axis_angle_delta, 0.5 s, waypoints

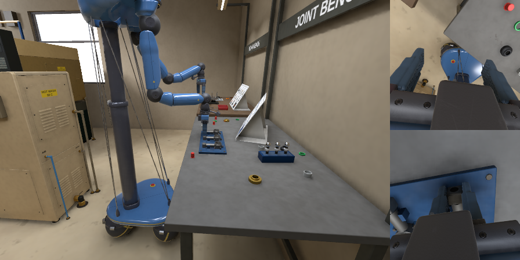R 396 -265 28, 0 0 -100, 49 87 0, 24. L 601 214 232, 0 0 -100, 0 -100 0, 94. Base. Camera -152 -1298 424, 40 86 -31, 91 -42 0

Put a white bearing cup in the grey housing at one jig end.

right position: 0.0 0.0 0.2; gripper: 3.7
left position: 0.0 0.0 0.0
base: 0.0 0.0 0.0
